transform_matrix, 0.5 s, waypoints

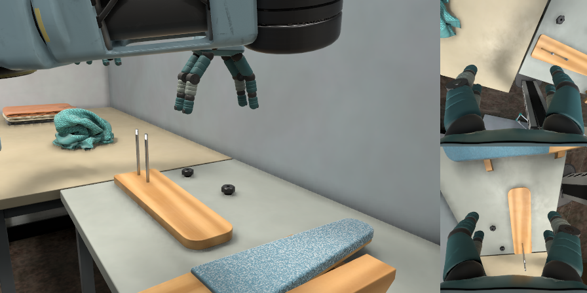R 416 -237 1035, 1 0 -100, -91 42 0, 110, tips 19 -64 132, 19 63 132, -19 63 132, -19 -63 132. L 503 243 1097, 0 0 -100, 0 -100 0, 112, tips 19 66 131, 19 -66 131, -19 -66 131, -19 66 131. Base. Camera -70 -618 1115, 77 59 -25, 61 -79 1
right matrix: -0.420 -0.908 0.005 0.416 -0.908 0.420 0.003 -0.237 -0.005 -0.004 -1.000 1.035; gripper: 0.110; thumb: 0.019 -0.064 0.132; index: 0.019 0.063 0.132; middle: -0.019 0.063 0.132; ring: -0.019 -0.063 0.132
left matrix: 1.000 0.000 -0.003 0.503 0.000 -1.000 -0.001 0.243 -0.003 0.001 -1.000 1.097; gripper: 0.112; thumb: 0.019 0.066 0.131; index: 0.019 -0.066 0.131; middle: -0.019 -0.066 0.131; ring: -0.019 0.066 0.131
base: 0.000 0.000 0.000

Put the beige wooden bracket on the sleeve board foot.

right matrix: -0.054 -0.999 0.000 0.372 -0.999 0.054 0.002 -0.294 -0.002 0.000 -1.000 1.025; gripper: 0.103; thumb: 0.019 -0.059 0.132; index: 0.019 0.058 0.132; middle: -0.019 0.058 0.132; ring: -0.019 -0.058 0.132
left matrix: 1.000 0.000 -0.001 0.502 0.000 -1.000 0.000 0.242 -0.001 0.000 -1.000 1.098
